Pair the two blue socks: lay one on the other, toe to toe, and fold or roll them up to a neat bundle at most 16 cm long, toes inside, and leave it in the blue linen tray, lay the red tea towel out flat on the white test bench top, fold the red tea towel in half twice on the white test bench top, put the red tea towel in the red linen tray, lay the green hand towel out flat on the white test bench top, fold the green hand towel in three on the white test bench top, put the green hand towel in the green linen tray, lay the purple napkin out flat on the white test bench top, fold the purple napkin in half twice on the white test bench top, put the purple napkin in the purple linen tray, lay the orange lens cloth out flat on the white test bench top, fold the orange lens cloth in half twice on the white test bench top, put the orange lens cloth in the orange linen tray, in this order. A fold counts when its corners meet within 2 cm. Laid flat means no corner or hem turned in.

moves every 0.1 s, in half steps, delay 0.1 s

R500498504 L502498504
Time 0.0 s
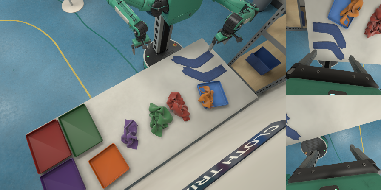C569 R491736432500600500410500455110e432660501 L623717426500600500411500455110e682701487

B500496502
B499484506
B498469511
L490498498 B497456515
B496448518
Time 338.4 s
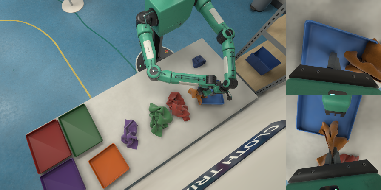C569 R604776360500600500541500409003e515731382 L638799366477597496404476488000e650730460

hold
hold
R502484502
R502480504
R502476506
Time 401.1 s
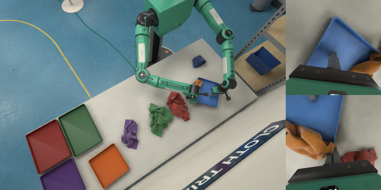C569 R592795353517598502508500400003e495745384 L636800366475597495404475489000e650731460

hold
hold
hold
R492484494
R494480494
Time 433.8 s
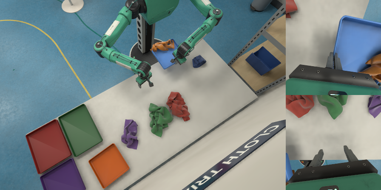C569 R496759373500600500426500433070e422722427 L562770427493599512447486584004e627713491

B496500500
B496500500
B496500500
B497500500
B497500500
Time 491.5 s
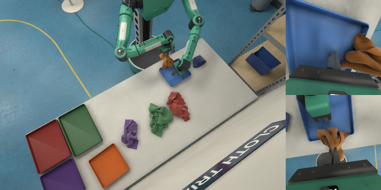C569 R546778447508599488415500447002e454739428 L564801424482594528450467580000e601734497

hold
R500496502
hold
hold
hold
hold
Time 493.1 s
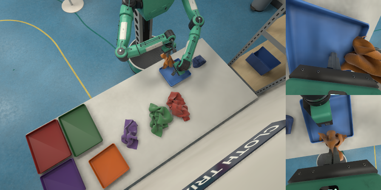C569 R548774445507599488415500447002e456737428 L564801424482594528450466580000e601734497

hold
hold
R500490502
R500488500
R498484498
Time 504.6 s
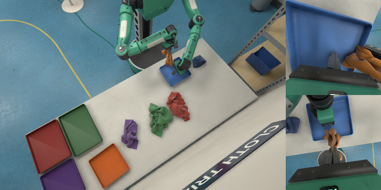C569 R548763446507599489415500447002e459730426 L564797424481594528450466580000e601733497

R502476500
R502474500e502484498
R502474500e500476496
R502476500e498478496
R502478500e500488498
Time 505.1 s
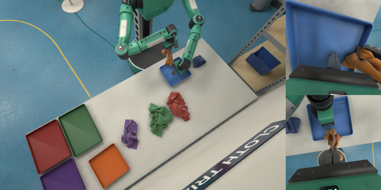C569 R549762446507599489415500447002e459728425 L564797424481594528450466580000e601732497

Re500490498
hold
hold
hold
hold
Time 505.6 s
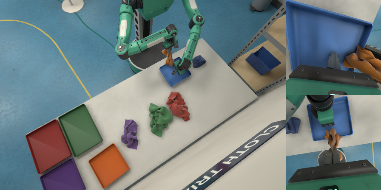C569 R549762446507599489415500447002e459727425 L564797424481594529450466580000e601732497

hold
R502478500
R502476500
R500474500
R500474500
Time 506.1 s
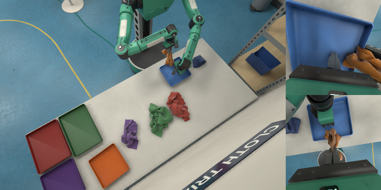C569 R549761446507599489415500447002e459727425 L564797424481594528450466580000e601732497

hold
hold
hold
hold
hold
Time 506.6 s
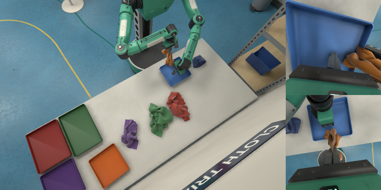C569 R548761446507599489415500447002e458727425 L564797424481594528450466580000e601732497

hold
R502476500
R504474500
R506472500
R506472500
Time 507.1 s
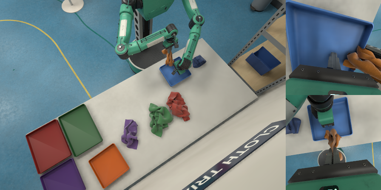C569 R549760445507599489415500447002e459727425 L564796424481594528450466580000e601732497

hold
R502476500
hold
hold
hold
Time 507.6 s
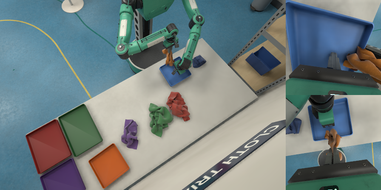C569 R549760445507599489415500447002e459726425 L564796424481594528450466580000e601732497

hold
hold
R500478502
R498478506
R494480512
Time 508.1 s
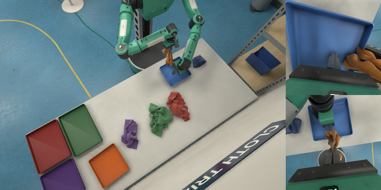C569 R549760446507599489415500447002e459726425 L563796424481594528450466580000e601732497

R492480514
R494478512
R496478510
R498478508
R500472506
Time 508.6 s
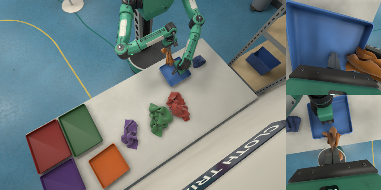C569 R547760448507599489415500447002e458727425 L563796424481594529450466580000e601732497

hold
hold
hold
hold
hold
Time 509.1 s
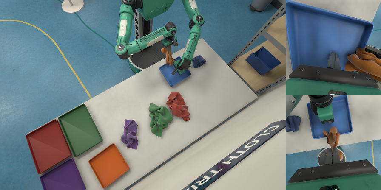C569 R547759448507599489415500447002e458727425 L563796424481594529450466580000e601732497

R500478506
R498480508
R494482512
R492484516
R492482516
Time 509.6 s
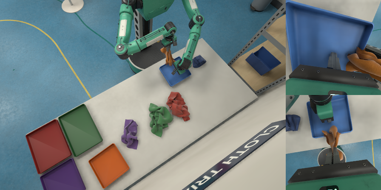C569 R546760450507599489415500447002e457727425 L563796424481594529450466580000e601732497

R496482514
R498480510
Re502484498
hold
hold
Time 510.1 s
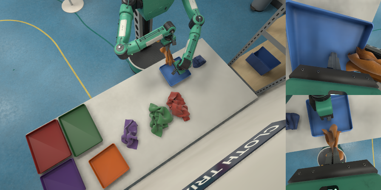C569 R545761451507599489415500447002e457727425 L563796424481594529450465579000e601732497

hold
hold
hold
R498478506
R496480510
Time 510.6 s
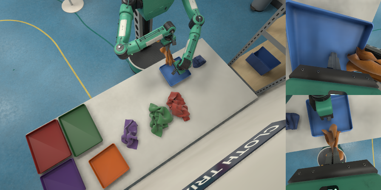C569 R545761451507599489415500447002e457727425 L563796424481594529450465579000e601732497

R494484516
R492486518
R494484516
R494482514
R496480512
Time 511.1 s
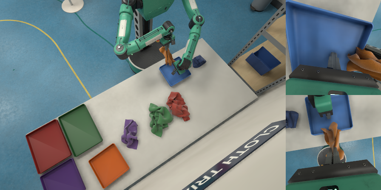C569 R544762454507599489415500447002e456728426 L563797424481594529450465579000e601732497

hold
hold
hold
hold
hold
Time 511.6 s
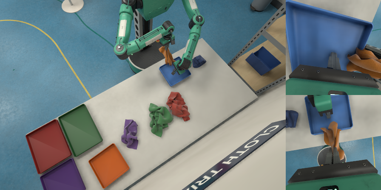C569 R543763454507599489415500447002e456728426 L563797425481594529450465579000e601732497

R498480510
R494484514
R492486516
R492488518
R492488518
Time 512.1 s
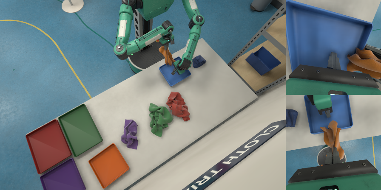C569 R543764455507599488415500447002e456728426 L563797425481594529450465579000e601732497

R492486516
hold
hold
hold
hold
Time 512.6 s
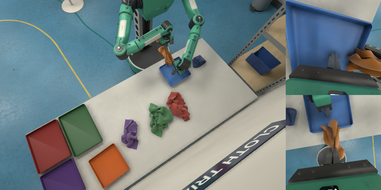C569 R542765457507599488415500447002e455729426 L563797425481594530450465579000e601733497

hold
hold
R496482512
R494486516
R492488520
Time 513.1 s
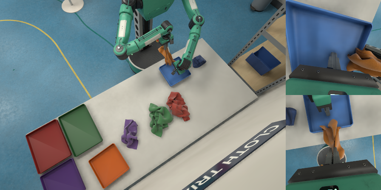C569 R541765457508599488415500447002e455729426 L563797425481594530450465579000e601733497

R492490522
R492488520
R492486518
R494484516
hold
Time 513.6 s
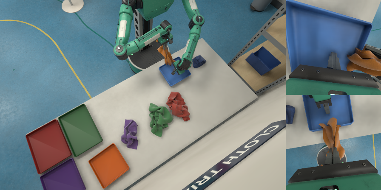C569 R540767459508599488415500447002e455730426 L563797425481593530451465579000e601733497

hold
hold
hold
hold
R496482512
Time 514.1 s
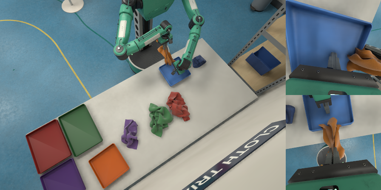C569 R540767459508599488415500447002e455730426 L563797425481593530451464579000e601733497

R494484514
R494488516
R492492520
R492494522
R492492520
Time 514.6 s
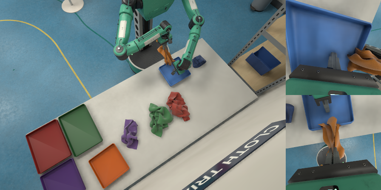C569 R540769461508599488415500447002e455731426 L563798425481593530451464579000e601733497

R492490518
hold
R494486514
hold
hold
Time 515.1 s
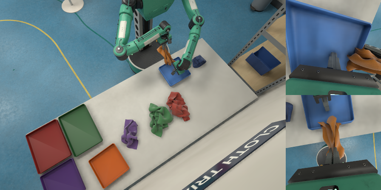C569 R539770461508599488415500447002e454732427 L563798425481593530451464579000e601733497

hold
hold
hold
hold
hold
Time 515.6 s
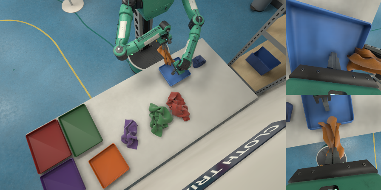C569 R539770461508599488415500447002e454732427 L562798425480593530451464579000e601733497

hold
hold
hold
hold
hold
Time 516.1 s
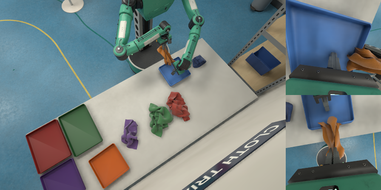C569 R539770461508599488415500447002e454732427 L562798425480593530451464579000e601733497

hold
hold
hold
hold
hold
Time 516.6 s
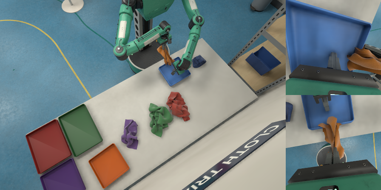C569 R539770461508599488415500447002e454732427 L562798425480593530451464579000e601733497

hold
hold
hold
hold
hold
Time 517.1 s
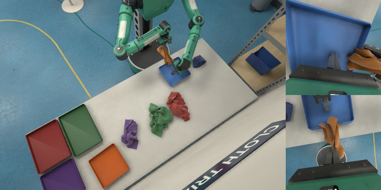C569 R539770461508599488415500447002e454732427 L562798425480593530451464579000e601733497

hold
hold
hold
hold
hold
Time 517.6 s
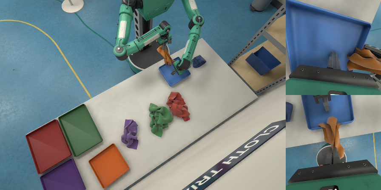C569 R539770461508599488415500447002e454732427 L562798425480593530451464579000e601733497

hold
hold
hold
hold
hold
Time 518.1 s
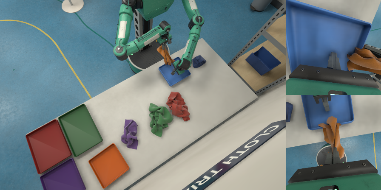C569 R539770461508599488415500447002e454732427 L562798425480593530451464579000e601733497

hold
hold
hold
hold
hold
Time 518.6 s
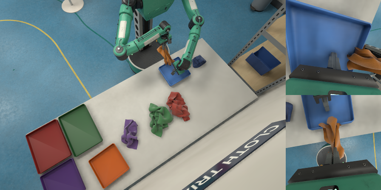C569 R539770461508599488415500447002e454732427 L562798425480593530451464579000e601733497

hold
hold
hold
hold
hold
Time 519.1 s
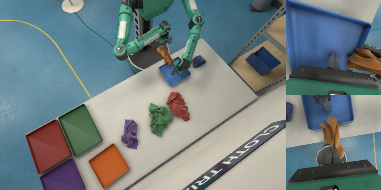C569 R539770461508599488415500447002e454732427 L562798425480593530451464579000e601733497

hold
hold
hold
hold
hold
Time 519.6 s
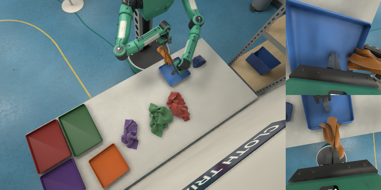C569 R539770461508599488415500447002e454732427 L562798425480593530451464579000e601733497

hold
hold
hold
hold
hold
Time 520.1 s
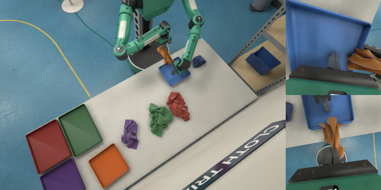C569 R539770461508599488415500447002e454732427 L562798425480593530451464579000e601733497

hold
hold
hold
hold
hold
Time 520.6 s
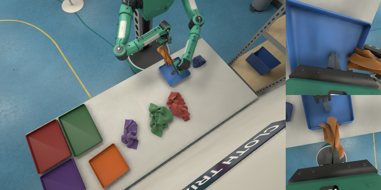C569 R539770461508599488415500447002e454732427 L562798425480593530451464579000e601733497

hold
R498488510
R498492508
R498500506
R500506504
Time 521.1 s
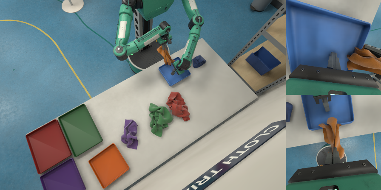C569 R539771461508599488415500447002e454733427 L562799425480593530451464579000e601734497

R502508500
R502510500
R502512500
R502514498
R502516498
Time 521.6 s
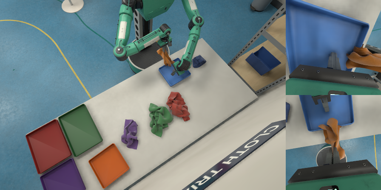C569 R540775459508599488415500447002e453735427 L563801425481594529451465580000e601734497

R502516498
R502514498
R502510500
R500506502
hold
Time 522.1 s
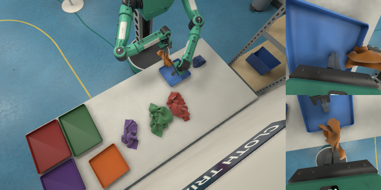C569 R541779457508599488415500447002e453736428 L564801425482594528450466580000e601734497

hold
hold
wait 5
R502498502
L502504502500500498514
L504500500500500498511
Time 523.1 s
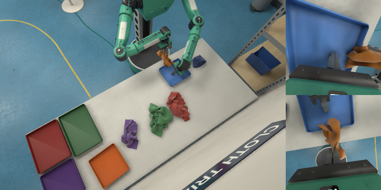C569 R541779458508599488415500447002e453737428 L564801425482594528450466580000e601734497

L508500496498500500524
R500498502 L510492492
L514488486498498498530
L514492486492498494500
L514498488484500490521
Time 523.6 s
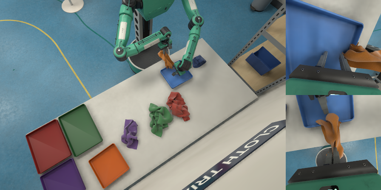C569 R541780457508599488415500447002e453737428 L565798422483595527450468580050e600732496

L512502490480500486500
L508498490478500486519
L506498492476500486500
L508500492476500486519
L508500492478500486500
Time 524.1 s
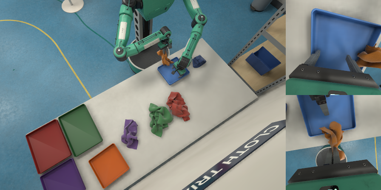C569 R541779457508599488415500447002e453737428 L567799419495599509447490584100e608731499

L508500490478500486500e516486504
L506504494484500490500
L504506498
L502508502
hold
